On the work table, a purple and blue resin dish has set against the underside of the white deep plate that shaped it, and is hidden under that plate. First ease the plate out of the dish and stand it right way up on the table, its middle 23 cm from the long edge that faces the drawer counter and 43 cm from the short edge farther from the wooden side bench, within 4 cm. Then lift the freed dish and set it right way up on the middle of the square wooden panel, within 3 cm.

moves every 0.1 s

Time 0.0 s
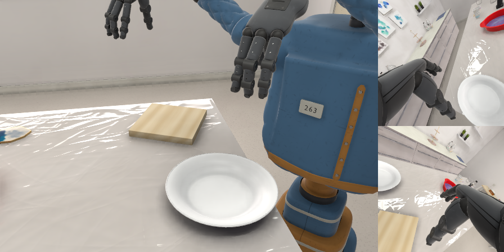C529 R465545470500600500443501418096t517487622i529606624m506607625r482607621e513528551 L530545378500600500558500581096t517513622i529394623m506393625r482393621e604537367

R502498500 L502499500
hold
Lr501511502
R502499501 Lr504542495
Lr505563468
Lr503550450
Lr501523457
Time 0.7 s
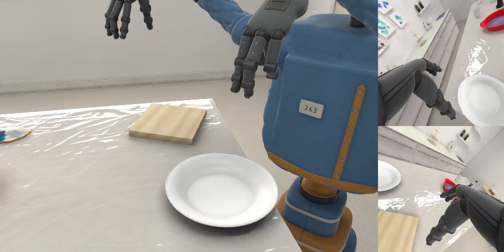C529 R465545470500600500443501418096t517487622i529606624m506607625r482607621e513529551 L530545377500600500558500581096t517513622i529394623m506393625r487457591e604538367

hold
Lr500501493
Lr500499495
hold
Rr501490501
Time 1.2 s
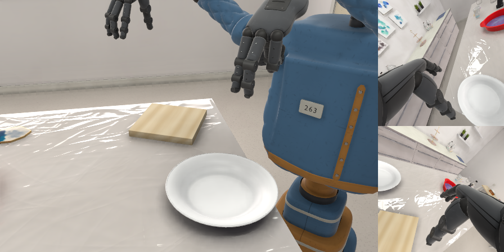C529 R465545470500600500443501418096t517487622i529606624m506607625r482607621e513529551 L530545377500600500558500582096t517513622i529394623m506393625r487460567e604538367

Rr504458495
Rr505437468
Rr503450449
Rr501478455
hold
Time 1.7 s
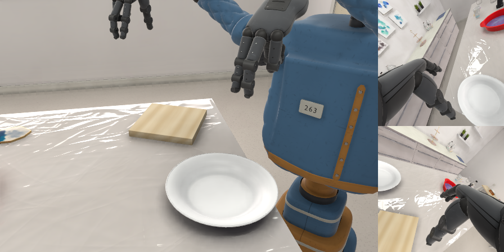C529 R465545470500600500443501418096t517487622i529606624m506607625r487541581e513529551 L530545377500600500558500582096t517513622i529394623m506393625r487460567e604538367

Rr500500492
hold
R501501500e495506498 L502501501
R501507499e490518497 L501507500e498508499
R501514499e487529495 L500515499e498515497
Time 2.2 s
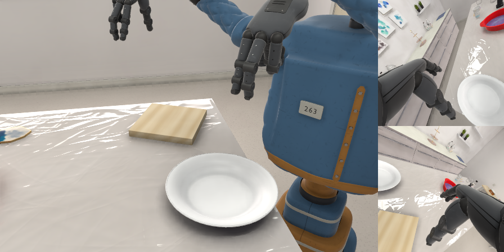C529 R465547469500600500443500418096t517487622i529606624m506607625r487540567e511532550 L530547377500600500558500581096t517513622i529394623m506393625r487460567e604539366

R501520499e487535495 L501521499e498519495
R501525500e489536496 L502525499e499521493
R502522501e493531497 L502522500e499519494
R503519501501500500500e494527496 L502520501e498517495
R502518501e495525495 L502518501e498516496
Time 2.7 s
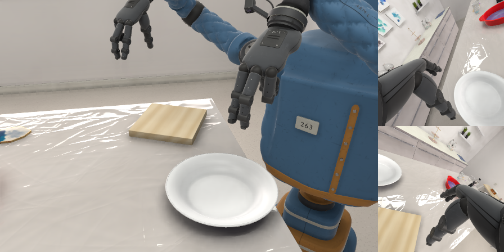C529 R464560469500600501443501418096t517487622i529606623m506607625r487540567e506550549 L529561377500600500558500581096t517513622i529394623m506393625r487460567e603550363

R501519500e495525496 L502518500501500500500e498517495
R502517500e496524496 L502517501e498515496
R503517501e497525496 L502517501500500500500e498515495
R503517501e497526496 L502517501e497516495
R502513501e496525495 L503513501e497514497
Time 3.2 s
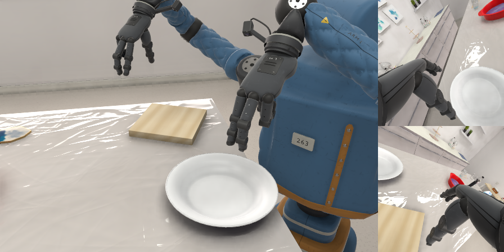C529 R465570469500600501443501418096t517487622i529606623m506607625r487540567e505564547 L529570377500600500558499582096t517513622i529394623m506393625r487460567e603559360

R502506502499500500500e496517496 L503506502
R503500502e497508499 L503499502499500501500
hold
L502500501500500500500
hold
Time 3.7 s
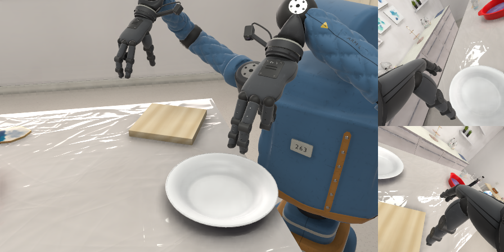C529 R465572470500600500443500418096t517487622i529606623m506607625r487540567e505569547 L530572378500600499558501582096t517513622i529394623m506393625r487460567e602560359

hold
hold
R500498499500501501500
R497497495498501503500
R494497491497502505500
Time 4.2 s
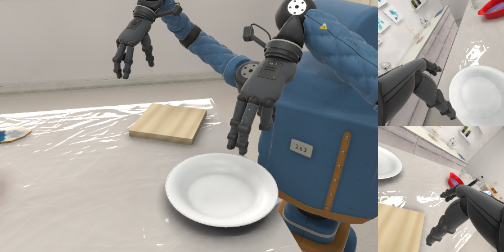C529 R464573469499600499442498419096t517487622i529606623m506607625r487540567e504569546 L530573378500600500558500582096t517513622i529394623m506393625r487460567e602561359

R490496489495503506500
R488494486494503508500e497499497
R486492482492503510500e498498497
R485490479491503511500e496499496
R485487476489503512500e494500495
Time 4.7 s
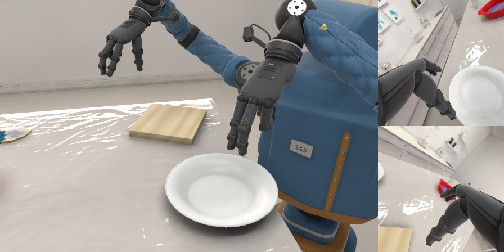C529 R455570459482598487439479423096t517487622i529606623m506607625r487540567e503569545 L530573378500600500558500582096t517513622i529394623m506393625r487460567e602561359

R486485474488502514500e494501495
R488482472487500516500e494501495
R491479469485497517500e493503495
R497476467484495517500e493502494
R503476466484493517500e493501494
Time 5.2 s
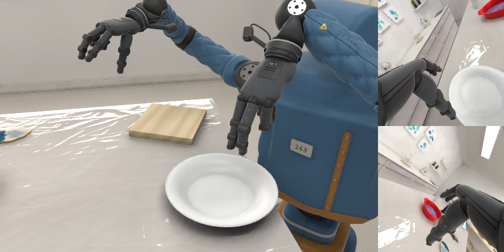C529 R448559442456582463452444432096t517487622i529606623m506607625r487540567e499569542 L530573378500600500558500582096t517513622i529394623m506393625r487460567e602561359

R509476465484490517500e493502494
R513479468485488516500e494502495
R511487474488487513500e497498496
R508494479490487510500e499495497
R507501483492487508500e500495498
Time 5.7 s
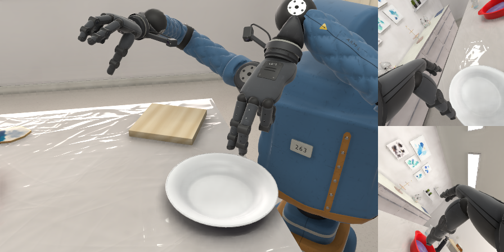C529 R451550424449556435484420442096t517487622i529606623m506607625r487540567e498567540 L530573378500600500558500582096t517513622i529394623m506393625r487460567e602561359

R510507486494485507500e500494497
R514511488496484506500e500494497
R518515490498483505500e499493496
R521520492501482504500e499492495
R523523496503481502500e500492496
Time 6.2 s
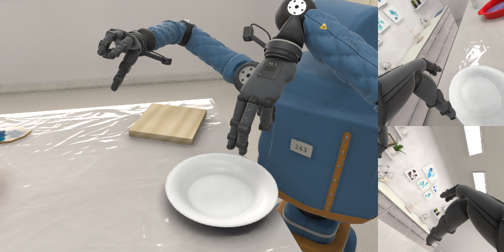C529 R459558417466548419511416446096t517487622i529606623m506607625r487540567e499563540 L530573378500600500558500582096t517513622i529394623m506393625r487460567e602561359

R525527500505480501500
R525528503506481500500 L502498500
R526529507507482499500e499493495
R525529510508482498500e498495495
R523527512508483497500e498494495
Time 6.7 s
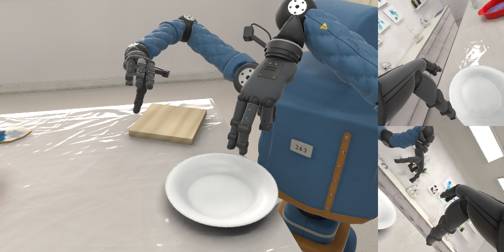C529 R472573419494556417529422445096t517487622i529606623m506607625r487540567e500559538 L530573378500600500558500582096t517513622i529394623m506393625r487460567e602561359

R522526514509485497500e498494494
R520523515509486497500e498495495
R518520515508488497500e498496495
R515516514508490497500e498496495
R513513512507491497500
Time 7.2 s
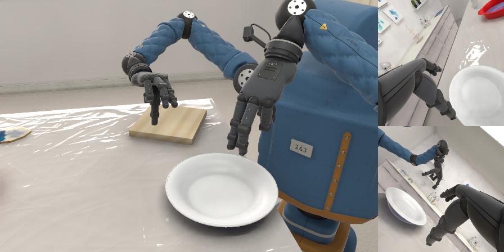C529 R484588427520569430540429441096t517487622i529606623m506607625r487540567e500556537 L530573378500600500558500582096t517513622i529394623m506393625r487460567e602561359

R510509510505493498500
R507506508503496499500
R504503505502498499500
hold
hold
